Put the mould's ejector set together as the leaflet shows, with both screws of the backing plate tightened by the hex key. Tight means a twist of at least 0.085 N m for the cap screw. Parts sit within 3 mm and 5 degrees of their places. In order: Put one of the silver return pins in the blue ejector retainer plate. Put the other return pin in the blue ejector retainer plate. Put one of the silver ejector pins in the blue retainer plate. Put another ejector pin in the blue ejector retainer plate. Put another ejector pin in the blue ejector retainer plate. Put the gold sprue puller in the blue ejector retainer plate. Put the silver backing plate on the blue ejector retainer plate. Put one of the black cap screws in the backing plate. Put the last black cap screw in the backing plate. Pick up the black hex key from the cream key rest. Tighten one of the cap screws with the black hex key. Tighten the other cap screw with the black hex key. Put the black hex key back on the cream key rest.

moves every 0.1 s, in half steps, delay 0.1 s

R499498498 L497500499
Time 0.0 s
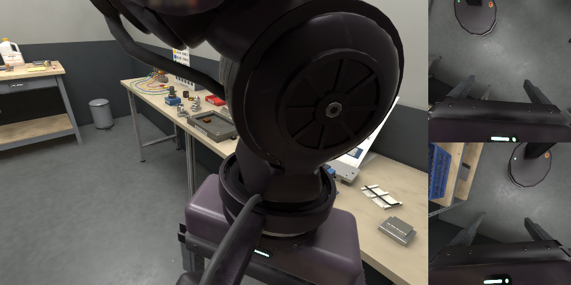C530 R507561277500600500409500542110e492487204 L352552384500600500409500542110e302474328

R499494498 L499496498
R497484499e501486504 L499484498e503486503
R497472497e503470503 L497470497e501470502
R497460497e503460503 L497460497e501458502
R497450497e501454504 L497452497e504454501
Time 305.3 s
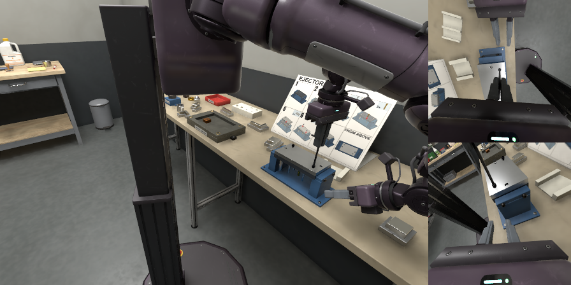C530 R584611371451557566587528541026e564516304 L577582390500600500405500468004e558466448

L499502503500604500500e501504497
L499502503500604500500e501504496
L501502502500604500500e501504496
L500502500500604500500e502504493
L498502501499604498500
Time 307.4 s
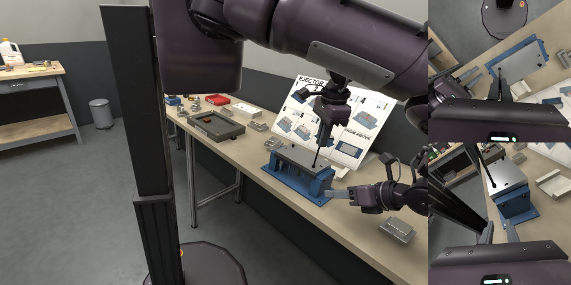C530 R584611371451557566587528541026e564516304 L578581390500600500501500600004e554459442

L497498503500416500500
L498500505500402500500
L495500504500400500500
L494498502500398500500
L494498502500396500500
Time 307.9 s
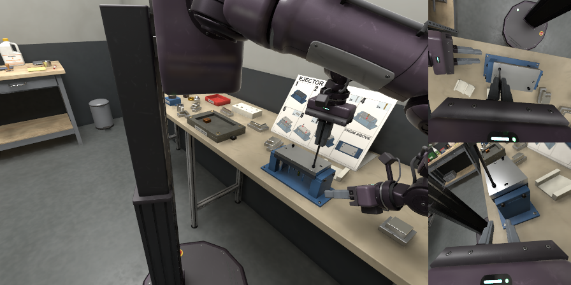C530 R584611371451557566587528541026e564516304 L578581390500600500428500569004e558465448

L494498502500398500500
L496500501500398500500
L496500501500398500500
L494500502500398500500
L496498501502398499500
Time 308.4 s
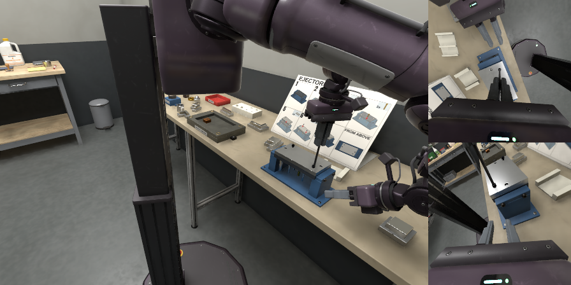C530 R584611371451557566587528541026e564516304 L577581390500600499402499478004e561475454

L496498499502398499500
L496498499500398500500
L496500499500398500500
L496500499500398500500e501510497
L496500499499396498500e500502494
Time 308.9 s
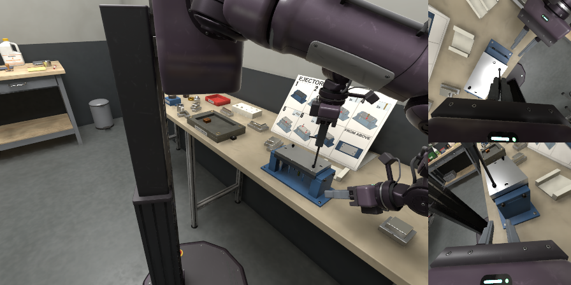C530 R584611371451557566587528541026e564516304 L577581390499600500464500407004e563484457

L496498501499398498500e499496498
L498498501500398500500
L500498500500398500500e501500496
L498500501500398500500e500494494
L498498501500398500500e499494492
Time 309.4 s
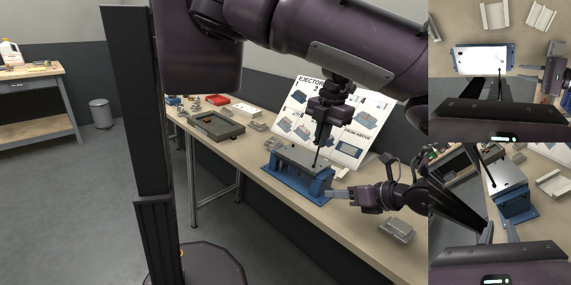C530 R584611371451557566587528541026e564516304 L577581390501600500557500418004e563484457

L498498501500398500500e501504496
L501498502500398500500e500500500
L501498502498398501500e500504500
L499498503498396501500e500502500
L499498503500396500500e501502496
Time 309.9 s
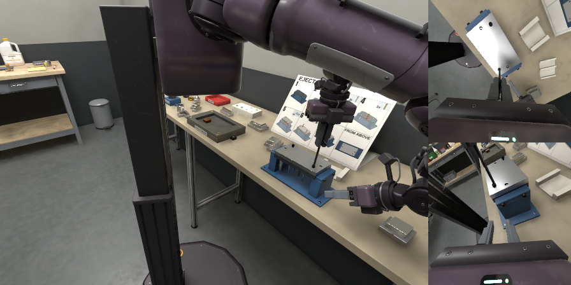C530 R584611371451557566587528541026e564516304 L577581389500600500600500502004e563484456

L499498503500398500500e501502496
L499498503500398500500e500500494
L499498503500398500500e500498500
L499498503500398500500
L498498505498398501500
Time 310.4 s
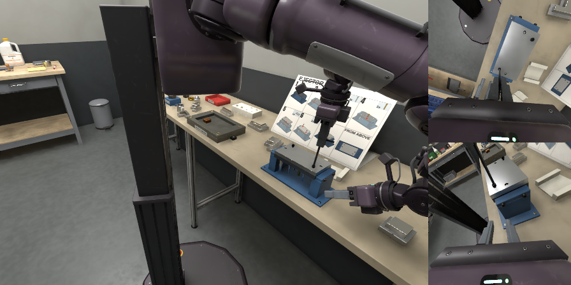C530 R584611371451557566587528541026e564516304 L578581389500600500554500584004e563483456

L498500505498404501500e503544516
L498500505500442500500e503536508
L497500503502480499500
hold
hold
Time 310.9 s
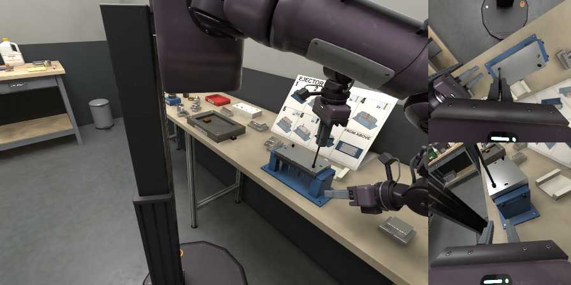C530 R584611371451557566587528541026e564516304 L578581390500600500500500600004e563491459

hold
hold
hold
L497500503
L497502503
hold
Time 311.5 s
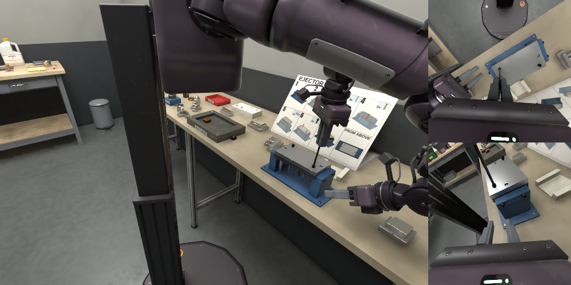C530 R584611371451557566587528541026e564516304 L578581390500600500501500600004e563491459

hold
L496500501
L496502501
hold
hold
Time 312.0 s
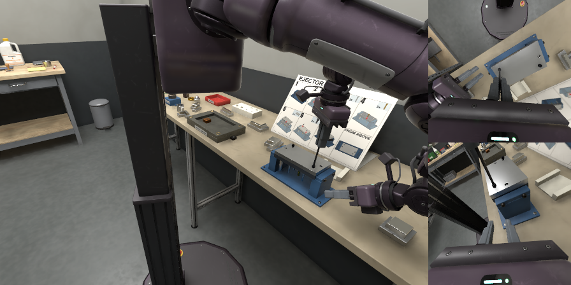C530 R584611371451557566587528541026e564516304 L578582390500600500501500600004e563492459

L497500503
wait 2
L498500501500516500500e501488496
L498502501500532500500e500472487
L496502501500536500500
L496502501500540500500
L496502501500564500500
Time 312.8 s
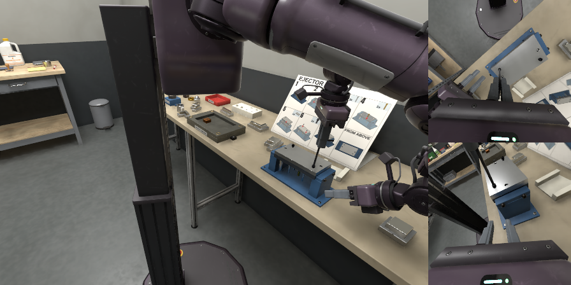C530 R584611371451557566587528541026e564516304 L578582390500600500519500598004e563488458

L496504501500590500500e498474488
L496504499500602500500
L496502499502604499500
L494502502501604497500
L494502502499604498500
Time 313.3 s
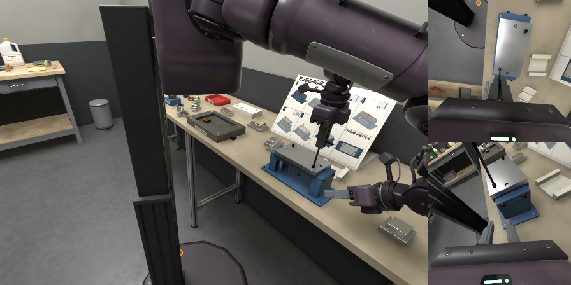C530 R584611371451557566587528541026e564516304 L578582389500600500584500554004e562481455

L495502504500602500500
L495502504500602500500
L495502504502604499500e492470477
L495502504501604497500
L495502504499604498500
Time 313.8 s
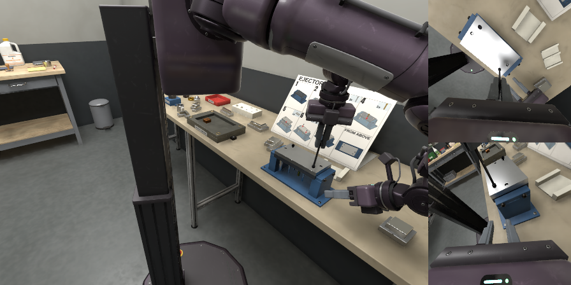C530 R584611371451557566587528541026e564516304 L577582389500600499591500460004e561473451

L497502503500604500500e489470474
L498502505502604499500e491478480
L498502505501598497500e499496496
L497502503499574498500
L497502503500554500500
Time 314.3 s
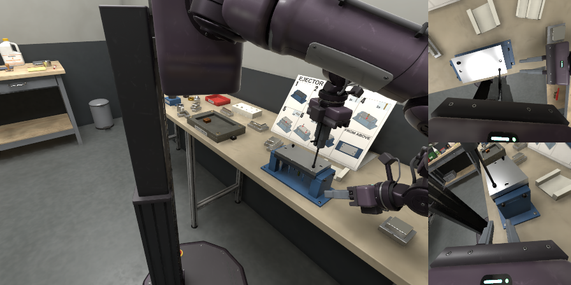C530 R584611371451557566587528541026e564516304 L577582390500600500518500402004e559467448

L497502503500568500500e501504497
L498502505500590500500e505512507
L499502504500602500500e503506501
L499502503500604500500e501502497
L497502503499604498500e502506499
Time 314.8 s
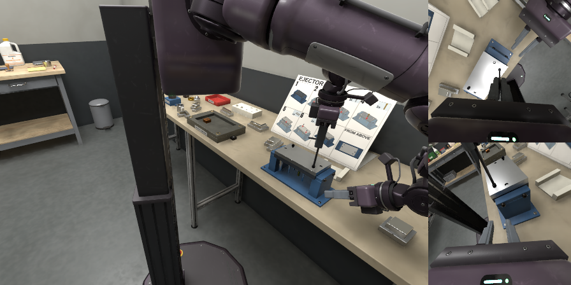C530 R584611371451557566587528541026e564516304 L577582390500600500447500415004e558467448

L497502503499604498500e500502500
L499502503500604500500e501502497
L499502503500602500500e501502496
L499502503500602500500e501504497
L499502503500604500500e501506497
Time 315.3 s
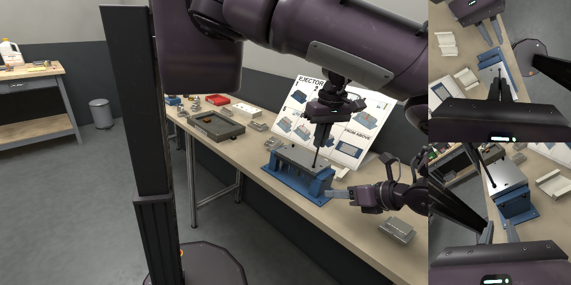C530 R584611371451557566587528541026e564516304 L577582390500600500400500497004e558466448

L501502502500604500500e504510499
L501502502500604500500e504510501
L501502502500602500500e500502494
L500502500500602500500
L498502501500604500500
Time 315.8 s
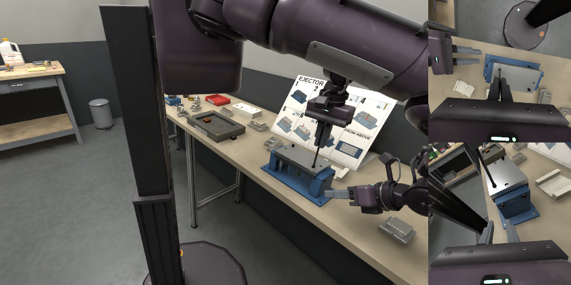C530 R584611371451557566587528541026e564516304 L578582390500600499442500581004e558467448

L498502501499596498500
L498502501501560497500
L496502501502522499500
L497502503500504500500
hold
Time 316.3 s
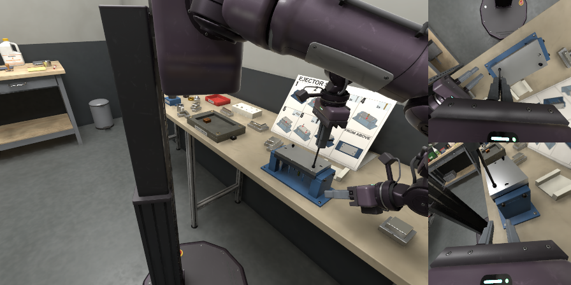C530 R584611371451557566587528541026e564516304 L578582390500600500504500600004e555461443

hold
hold
L496500501500498500500
L496498501500496500500
L496494501500494500500
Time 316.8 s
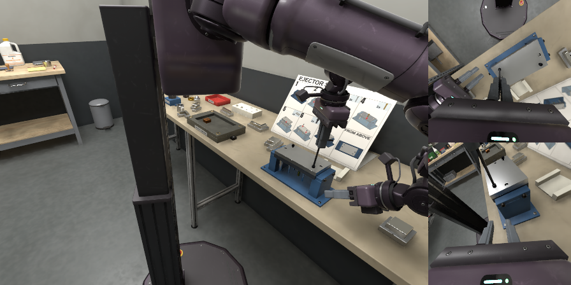C530 R584611371451557566587528541026e564516304 L578582390500600500504500600004e556461443

hold
L497494503500498500500
L497496503500492500500
L497498503500456500500
L497500503500418500500
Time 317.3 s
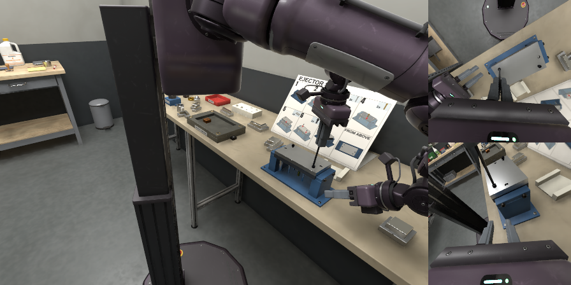C530 R584611371451557566587528541026e564516304 L578581390500600500494500600004e556461444

L497500503500400500500
L495498504500398500500
L495498504500398500500
L494498502500398500500
L494498502500398500500
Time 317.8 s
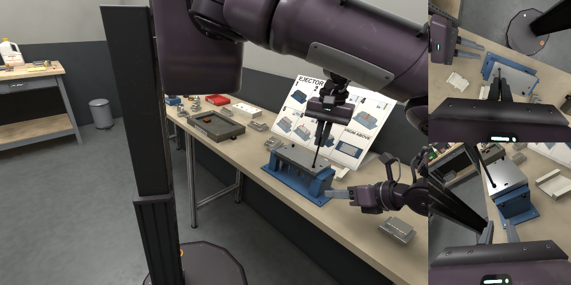C530 R584611371451557566587528541026e564516304 L578581391500600500415500553004e559469451

L496498501500398500500
L496500501500398500500
L494500502502398499500
L494500502502398499500
L496498499500398500500
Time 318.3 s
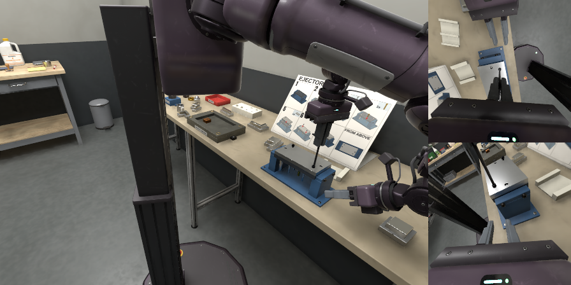C530 R584611371451557566587528541026e564516304 L577581390500600500408500460004e562478456

L496498499500396500500
L496500501500398500500e501508497
L496500499500398500500
L497498497499398498500e500498494
L497498499500398500500
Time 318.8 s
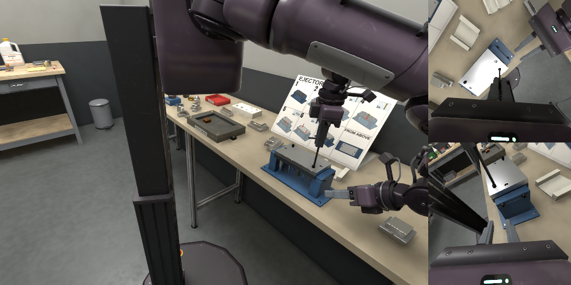C530 R584611371451557566587528541026e564516304 L577582390500600500483500401004e563484457

L498498501500398500500e500498494
L498500501500398500500
L498498501500398500500e500500494
L498500501500398500500e499492492
L500498500500398500500e499492492
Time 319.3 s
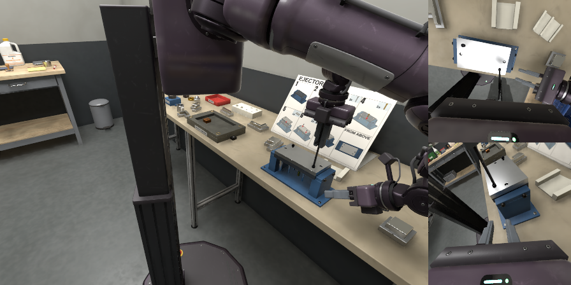C530 R584611371451557566587528541026e564516304 L577582390500600500572500431004e563484457

L500498500500396500500e501504496
L501498502500398500500e501504502
L499498503500398500500e501504502
L499498503500398500500e500498500
L499498503500398500500e501502502
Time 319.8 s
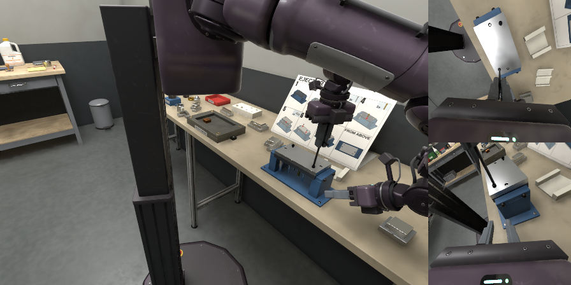C530 R584611371451557566587528541026e564516304 L577581389500600500598500522004e563484456

L497498503500398500500e501502502
L498500505500398500500
L498500505500398500500e502524506
L498498505500396500500
L499498504500404500500
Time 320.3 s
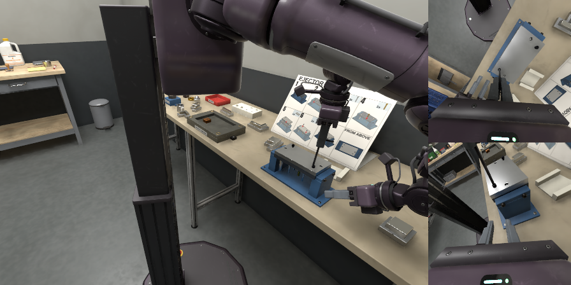C530 R584611371451557566587528541026e564516304 L578581390500600500536500593004e563486457

L498500505500442500500e503530508
L497500503500480500500
hold
hold
hold
hold
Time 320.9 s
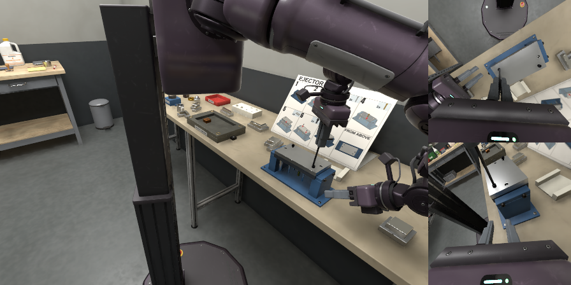C530 R584611371451557566587528541026e564516304 L578582390500600500501500600004e563492459

L498496501
hold
L498498501
hold
hold
L496498501
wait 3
L498500501
hold
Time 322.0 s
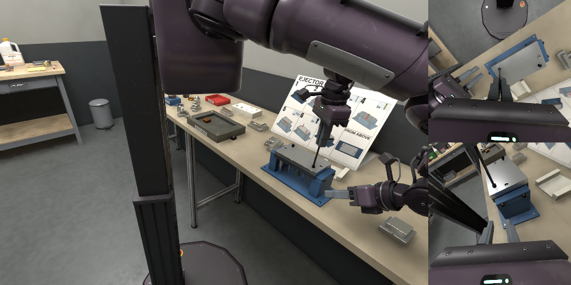C530 R584611371451557566587528541026e564516304 L578581390500600500501500600004e563492459

hold
L499502503
hold
L496502501
hold
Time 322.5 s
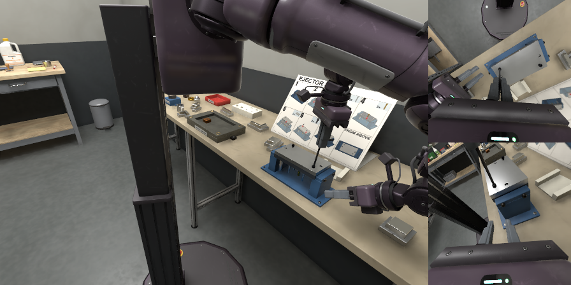C530 R584611371451557566587528541026e564516304 L578582390500600500501500600004e563492458

L496500501
hold
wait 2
L498500501497516499500e499486498
L496502501497532499500e499468490
L496502501500536500500
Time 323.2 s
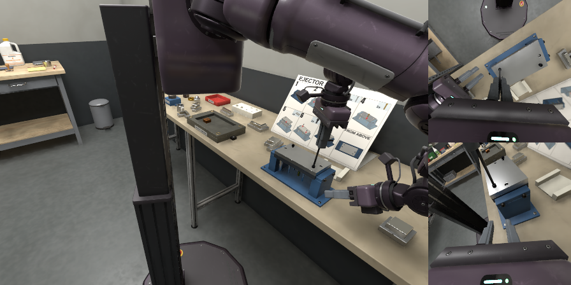C530 R584611371451557566587528541026e564516304 L578582390500600500506500600004e563491458

L496502501500540500500
L496502501500564500500
L496502501500588500500
L496502501500598500500e497472484
L496502501500600500500
